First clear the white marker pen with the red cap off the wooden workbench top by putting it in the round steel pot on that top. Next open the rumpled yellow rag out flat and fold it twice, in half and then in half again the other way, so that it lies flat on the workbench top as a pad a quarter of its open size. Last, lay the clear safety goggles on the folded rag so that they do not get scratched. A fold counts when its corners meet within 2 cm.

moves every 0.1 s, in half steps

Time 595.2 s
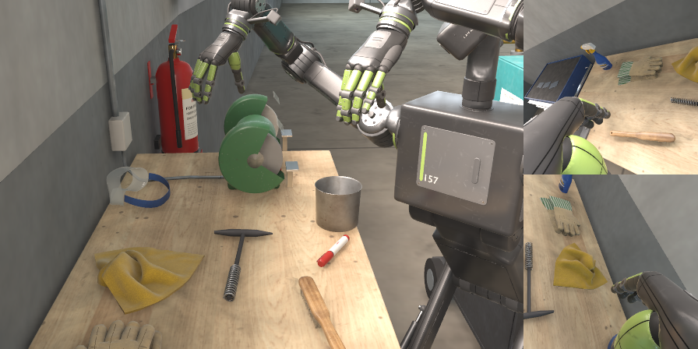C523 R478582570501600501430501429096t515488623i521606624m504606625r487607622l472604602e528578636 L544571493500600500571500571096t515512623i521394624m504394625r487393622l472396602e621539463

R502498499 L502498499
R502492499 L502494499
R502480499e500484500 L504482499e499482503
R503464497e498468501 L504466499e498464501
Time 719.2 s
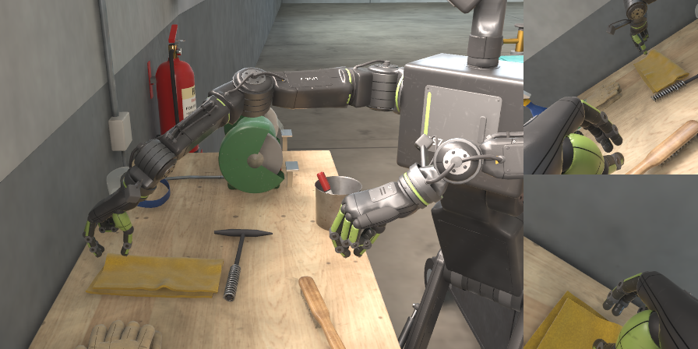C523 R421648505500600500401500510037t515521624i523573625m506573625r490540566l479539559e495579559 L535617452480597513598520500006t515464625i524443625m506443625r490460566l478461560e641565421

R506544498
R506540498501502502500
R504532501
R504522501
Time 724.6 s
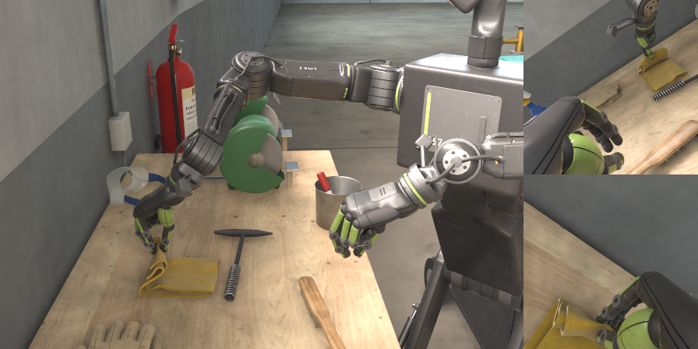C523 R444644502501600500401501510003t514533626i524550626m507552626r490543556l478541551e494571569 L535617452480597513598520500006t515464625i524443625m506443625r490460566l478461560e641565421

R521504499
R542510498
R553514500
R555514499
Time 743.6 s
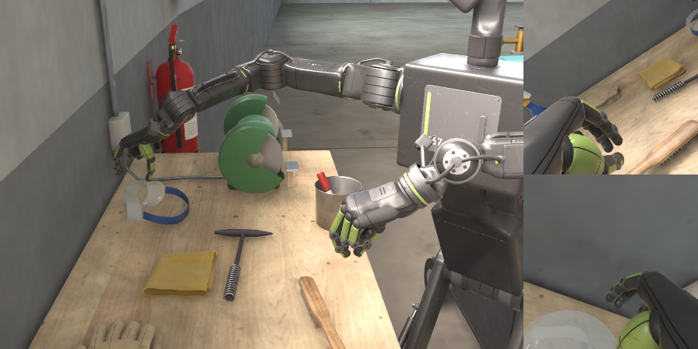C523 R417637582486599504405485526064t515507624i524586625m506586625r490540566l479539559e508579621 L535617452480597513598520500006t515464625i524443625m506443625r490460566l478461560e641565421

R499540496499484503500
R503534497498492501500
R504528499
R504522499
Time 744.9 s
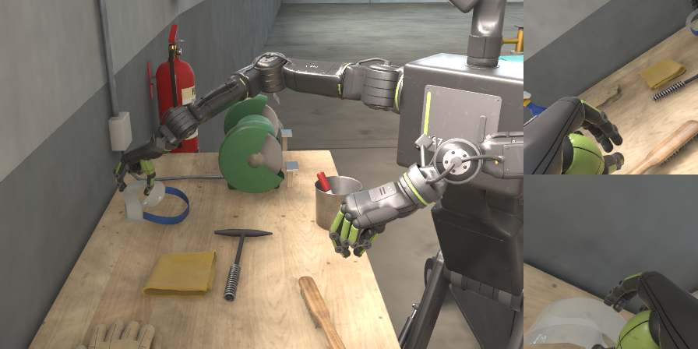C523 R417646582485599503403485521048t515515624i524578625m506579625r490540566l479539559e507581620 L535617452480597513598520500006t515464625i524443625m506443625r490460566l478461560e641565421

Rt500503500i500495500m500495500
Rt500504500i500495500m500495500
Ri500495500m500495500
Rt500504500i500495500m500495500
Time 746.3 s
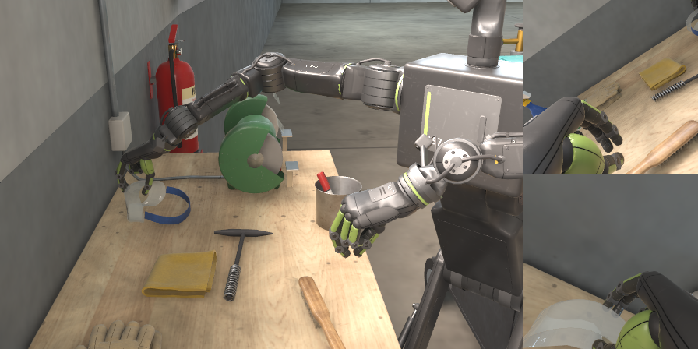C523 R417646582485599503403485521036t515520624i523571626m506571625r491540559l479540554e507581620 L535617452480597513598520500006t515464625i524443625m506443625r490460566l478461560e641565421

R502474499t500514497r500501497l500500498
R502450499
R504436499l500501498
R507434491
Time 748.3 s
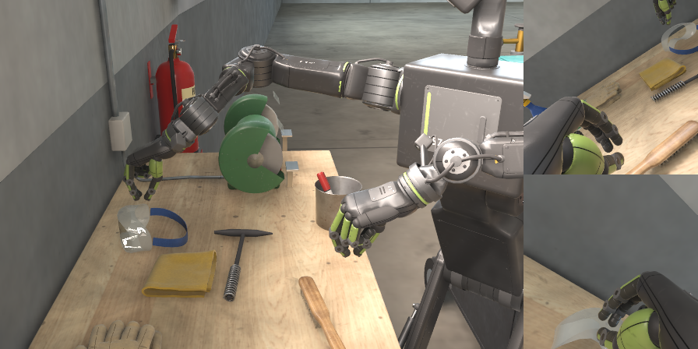C523 R433629534485599502402485511005t515536625i524556626m506556626r490540566l479539559e497572599 L535617452480597513598520500006t515464625i524443625m506443625r490460566l478461560e641565421

Rt500505500i500494500m500495500
R501498502500498500500t500489500i500512500m500512500
R495502508501494502500t500476500i501525500m500523500
R490506512501490502500t500471500i500526500m500529500
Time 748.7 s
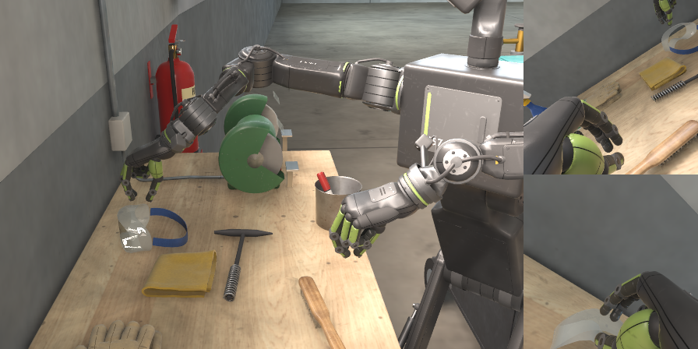C523 R431629535484599502402484508032t515523625i524570626m506570626r490540566l479539559e498573600 L535617452480597513598520500006t515464625i524443625m506443625r490460566l478461560e641565421

R486508514501488502500i500521499m500520499
R487506511499488503500
R488506513499488503500
R488508513501488502500
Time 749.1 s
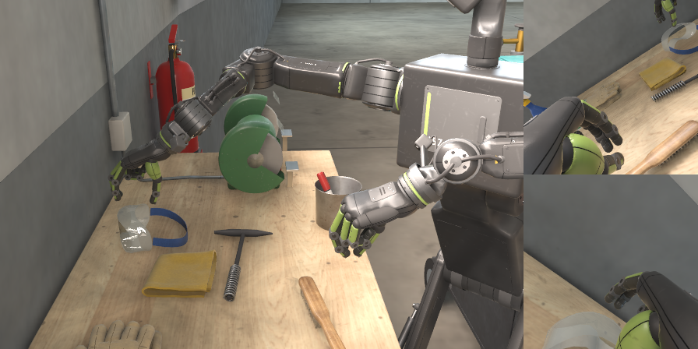C523 R428632537483599500401483499062t515508625i524585625m506585625r490540566l479539559e499574603 L535617452480597513598520500006t515464625i524443625m506443625r490460566l478461560e641565421

R487508511501488502500m500501501
R487506511499488503500
R488506513498488501500
R488506513500488500500
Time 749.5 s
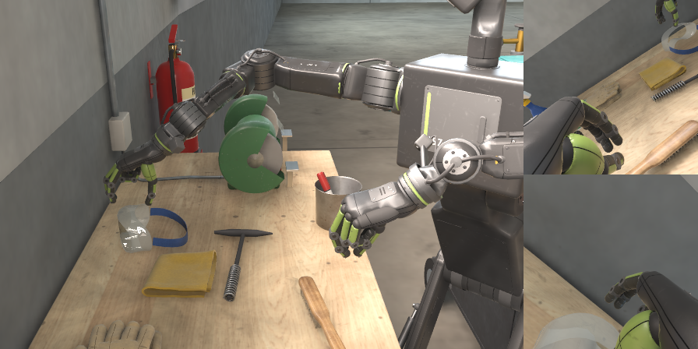C523 R424634540482598498402482490062t515508625i524585625m506586626r490540566l479539559e499576606 L535617452480597513598520500006t515464625i524443625m506443625r490460566l478461560e641565421

R488506513501488502500
R487506511499488503500
R487506511499488503500
R491504510501490502500
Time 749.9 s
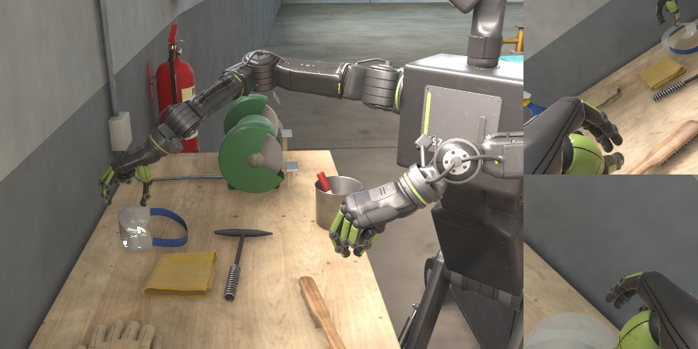C523 R421636542481598496404481481062t515508625i524585625m506586626r490540566l479539559e500577608 L535617452480597513598520500006t515464625i524443625m506443625r490460566l478461560e641565421

R498500505
hold
hold
R504510499
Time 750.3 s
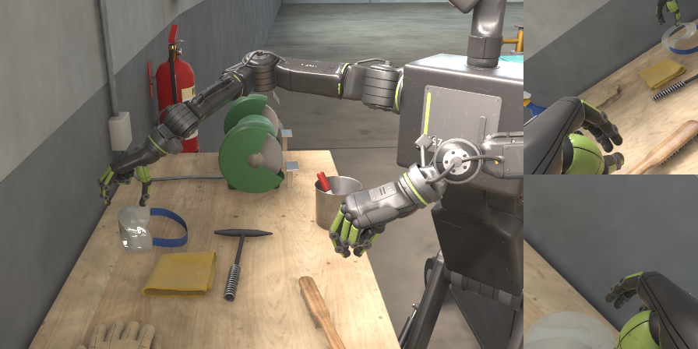C523 R420636542481598496404481480062t515508625i524585625m506586626r490540566l479539559e500577608 L535617452480597513598520500006t515464625i524443625m506443625r490460566l478461560e641565421

R504524499
R503534501
R502532499
R504528499
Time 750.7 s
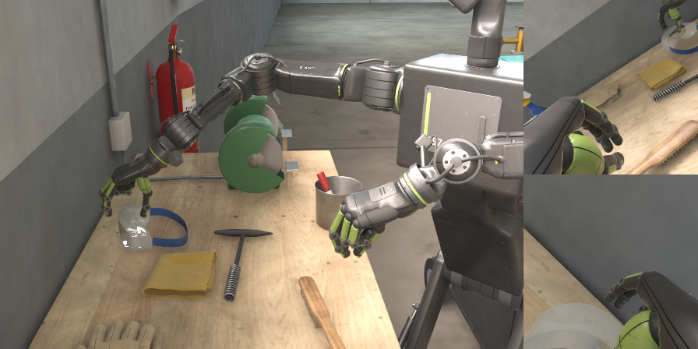C523 R420644542481598496404481480062t515508625i524585625m506586626r490540566l479539559e500579607 L535617452480597513598520500006t515464625i524443625m506443625r490460566l478461560e641565421

R504522499
R504512501
hold
hold
Rt500504500i499495500m500495500
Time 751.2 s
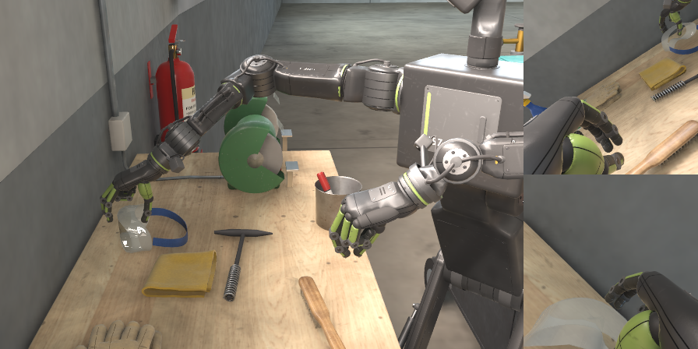C523 R420646542481598496404481480062t515508625i524585625m506586626r490540566l479539559e499580606 L535617452480597513598520500006t515464625i524443625m506443625r490460566l478461560e641565421

hold
Rt500504500i500495500m500495500
Rt500504500i500495500m500494500
Rt500504500i500495500m500494500
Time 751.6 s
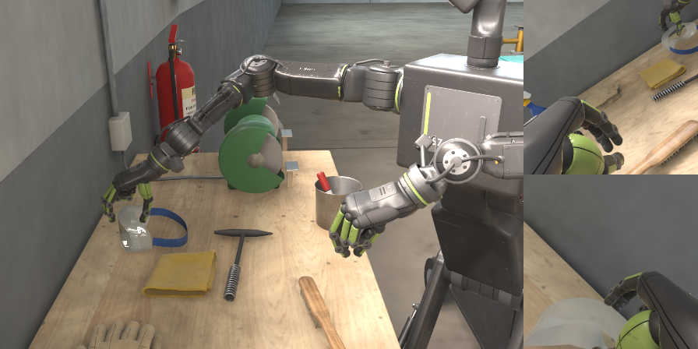C523 R420646542481598496404481480052t515512625i524579625m506580626r490540566l479539559e499580606 L535617452480597513598520500006t515464625i524443625m506443625r490460566l478461560e641565421

Ri500495500m500494500
Rt500504500i500495500m500494500
Rt500504500i500495500m500494500
Rt500504500i500495500m500494500
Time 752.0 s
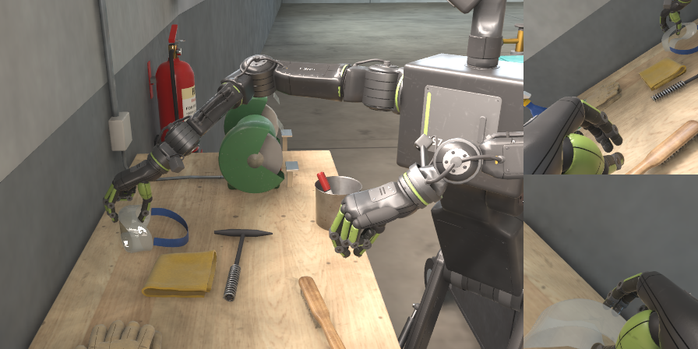C523 R420646542481598496404481480040t515517625i524573625m506572626r490540566l479539559e499580606 L535617452480597513598520500006t515464625i524443625m506443625r490460566l478461560e641565421

Rt500505500i500495500m500494500
Rt500500499i500498500m500499499
Rt500508498i500498499m500496498r500500499
Rt501516497i499495499m500493497r500500497l500501498
Rt501522496i499492498m500491497l501500497
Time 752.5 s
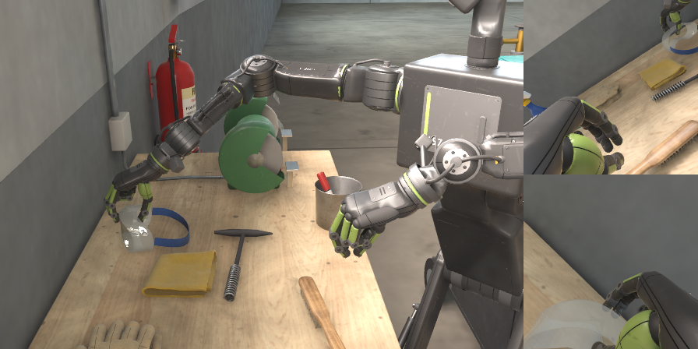C523 R420646542481598496404481480037t515518624i524570625m506570625r490540565l479539559e499580606 L535617452480597513598520500006t515464625i524443625m506443625r490460566l478461560e641565421

Rt501520496m500490497r500500497l501500497
Ri499491498m500489497r500500497l501500497
Rr500500497
Rr500500497l500500498
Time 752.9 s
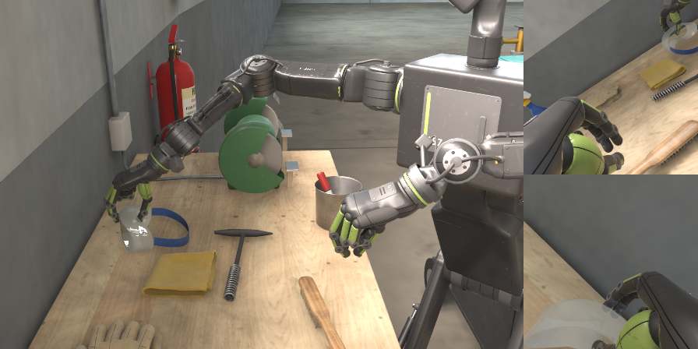C523 R420646542481598496404481480035t516519624i524570625m507570626r490540561l479539555e499580606 L535617452480597513598520500006t515464625i524443625m506443625r490460566l478461560e641565421

Rr500501497l500500498
R503494501
R503478501r500501497l500501498e502486499
R503458501e501484502
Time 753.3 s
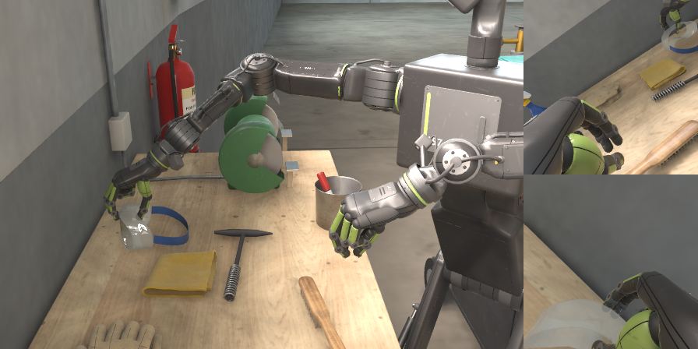C523 R420644542481598496404481480035t516519624i524570625m507569626r490541558l479540553e499579606 L535617452480597513598520500006t515464625i524443625m506443625r490460566l478461560e641565421

R504446499
R507446495r500501499l500501499
R511454483500502500500
R519466470500506500500
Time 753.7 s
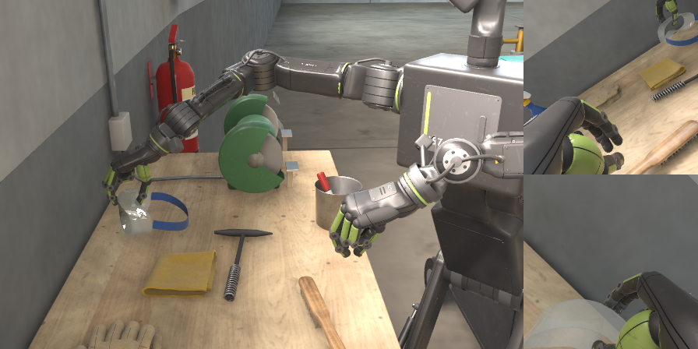C523 R422634540481598496404481482035t516519624i524570625m507569626r490542557l478541551e500576608 L535617452480597513598520500006t515464625i524443625m506443625r490460566l478461560e641565421

R529480451500508500500r499501499l500501499
R537492438500510500500
R540498434500512500500e484486449
R539496433500512500500
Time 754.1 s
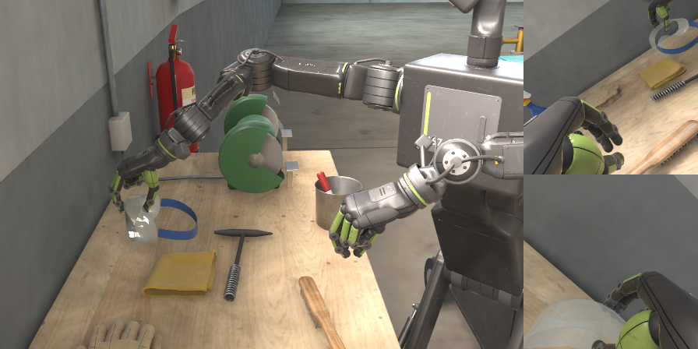C523 R428633529481598498403481488035t516519624i524570625m507569626r490542556l478542551e497574600 L535618452480597513598520500006t515464625i524443625m506443625r490460566l478461560e641565421

R540494434500512500500
R542498434500510500500
R540498434500510500500
R538498435500512500500
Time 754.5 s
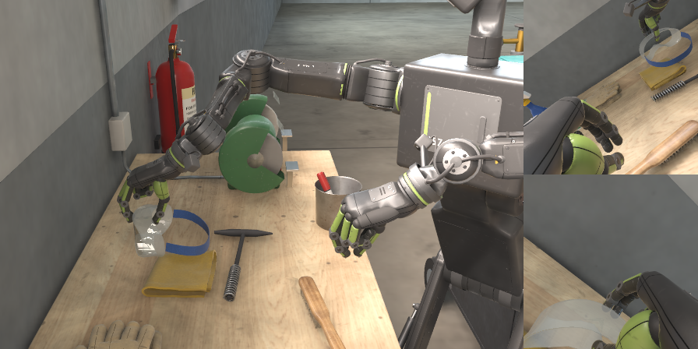C523 R436633513481598499402481497035t516519624i524570625m507569626r490542556l478542551e494573587 L535617452480597513598520500006t515464625i524443625m506443625r490460566l478461560e641565421

R538498435500512500500e494492424
R536498440500510500500e498490429
R524506461500506500500
R512516485
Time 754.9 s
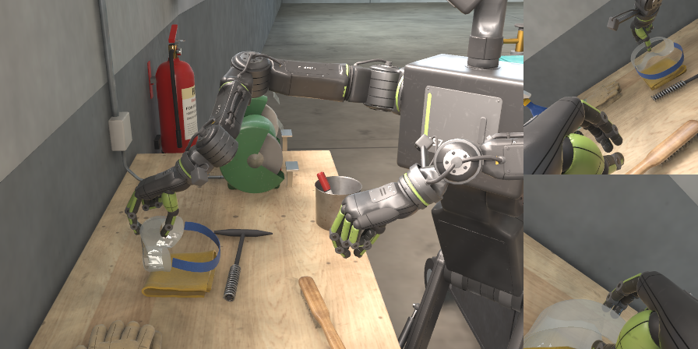C523 R442635502481598501402481503035t516519624i524570625m507569626r490542556l478542551e494572575 L535617451480597513598520500006t515464625i524443625m506443625r490460566l478461560e641565421

R506512498
R503502501
hold
hold
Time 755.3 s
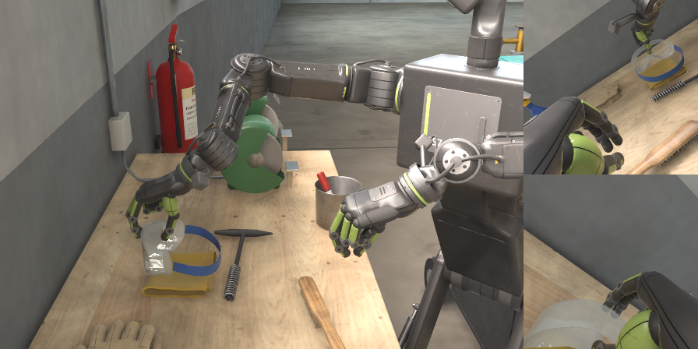C523 R442636502481598501402481503035t516519624i524570625m507569626r490542556l478542551e494573574 L535617452480597513598520500006t515464625i524443625m506443625r490460566l478461560e641565421

R503508501
R501518502
R501522504
R501518504
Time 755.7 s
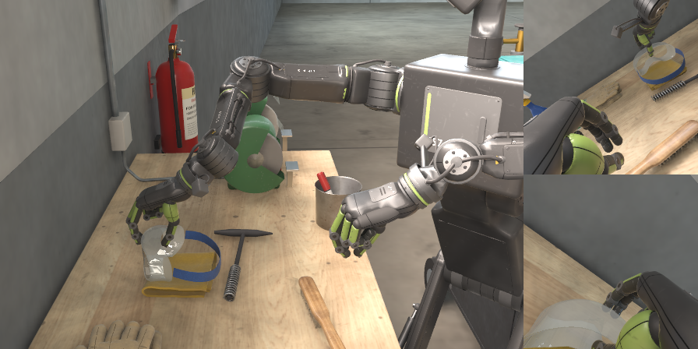C523 R442640503481598501402481503035t516519624i524570625m507569626r490542556l478542551e493574574 L535617452480597513598520500006t515464625i524443625m506443625r490460566l478461560e641565421

R503510501
R503502501t501515497i499493498m499492497
Rt500505499i500498499m500497499
R503496501t500499500i500501500m500501500
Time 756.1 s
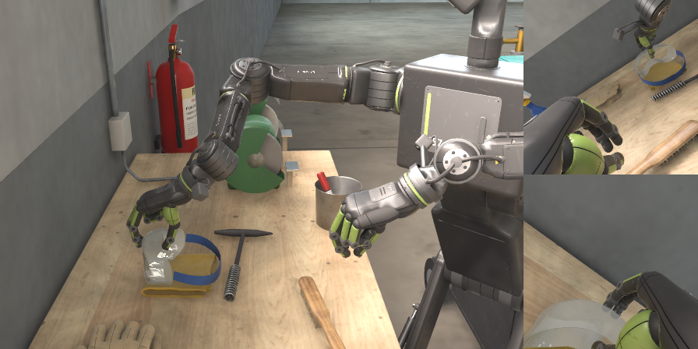C523 R442642503481598501402481503037t515518624i524570625m506569626r490542556l478542551e493575574 L535617452480597513598520500006t515464625i524443625m506443625r490460566l478461560e641565421

Rt500497500i500504500m500504500
Rt500496500i500505500m500505500
Rt500487499i500515500m500517499r500500503l500499504
Rt500492500i500512500m500514500r500499503l500499503
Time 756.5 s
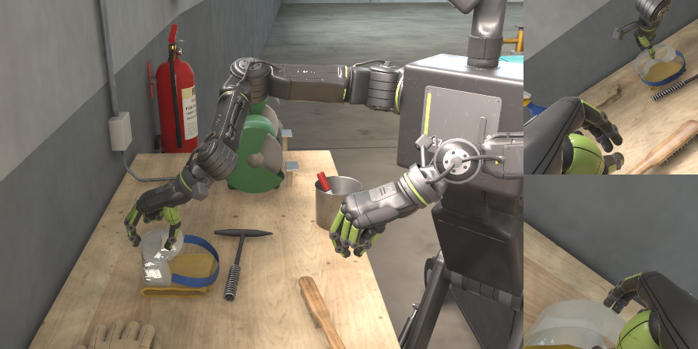C523 R442641503481598501402481503056t515510624i524580625m506581625r490542557l478541552e493575574 L535617452480597513598520500006t515464625i524443625m506443625r490460566l478461560e641565421

Rm500509500r500498507l501498506
Rr500499504l501499502
Rl500500502
Rr500500502l500500502
hold
Rr500500502
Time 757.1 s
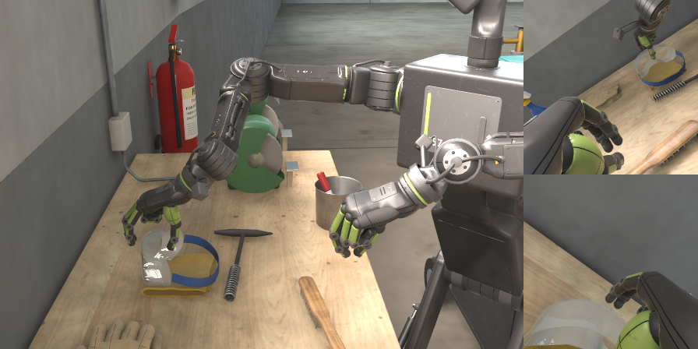C523 R442641503481598501402481503063t515508624i524585625m506586626r490541564l478540558e493575574 L535617452480597513598520500006t515464625i524443625m506443625r490460566l478461560e641565421

Rr500500502l501500502
hold
R503494501r500500502
R503478501
R503458501
R504444501
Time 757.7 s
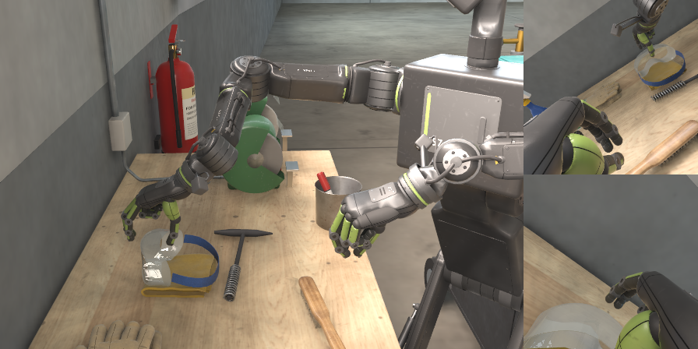C523 R442637503481598501402481503063t515508624i524585625m506586626r490541566l479540559e493574574 L535617452480597513598520500006t515464625i524443625m506443625r490460566l478461560e641565421

R507438502e503472503
R513436506
R524436513
R537432521500502500500
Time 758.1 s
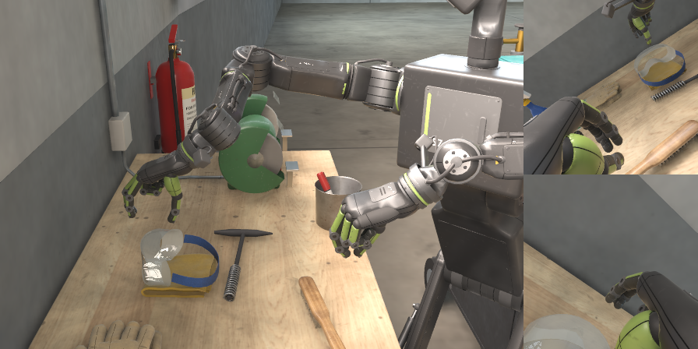C523 R444624504481598500402481503063t515508624i524585625m506586626r490541566l479540559e494568578 L535617452480597513598520500006t515464625i524443625m506443625r490460566l478461560e641565421

R548430527
R553432528
R548438527e508474529
R537452519e507478519
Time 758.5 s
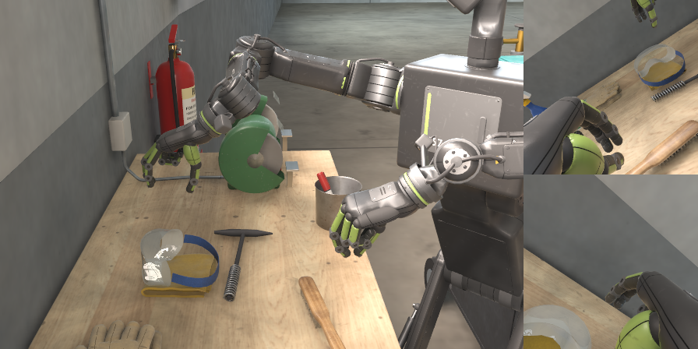C523 R454610510481598500402481504063t515508624i524585625m506586626r490541566l479540559e496563585 L535617452480597513598520500006t515464625i524443625m506443625r490460566l478461560e641565421

R526468512e505486507
R513484506
R505492502
hold
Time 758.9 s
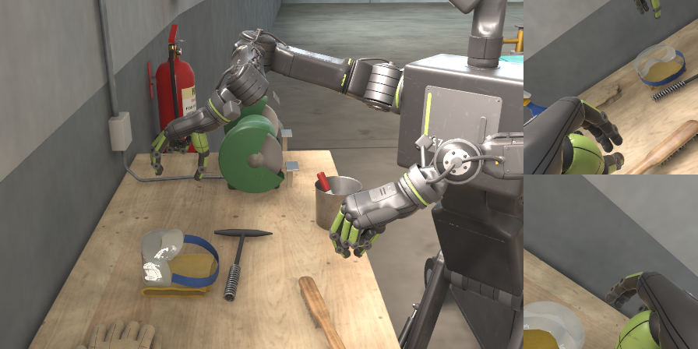C523 R457606511481598501402481504063t515508624i524585625m506586626r490541566l479540559e497561587 L535618452480597513598520500006t515464625i524443625m506443625r490460566l478461560e641565421

hold
Lt500506500i500494500m500494500
Lt500518500i500482500m500482500
Lt500522500i500479501m500479500
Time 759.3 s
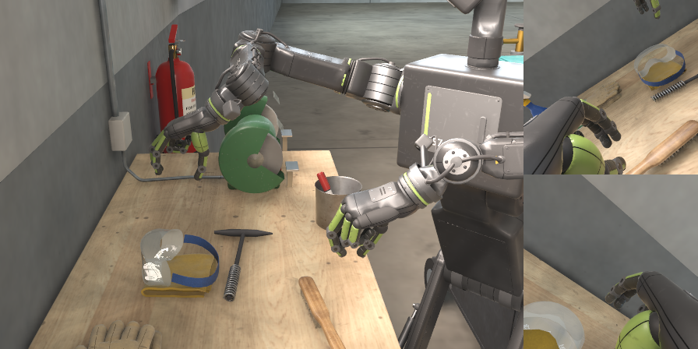C523 R457606511481598501402481504063t515508624i524585625m506586626r490541566l479540559e497561587 L535617452480597513598520500027t515474625i524432625m506432625r490460566l478461560e641565421

Li500484500m500483500
Li500492500
hold
hold
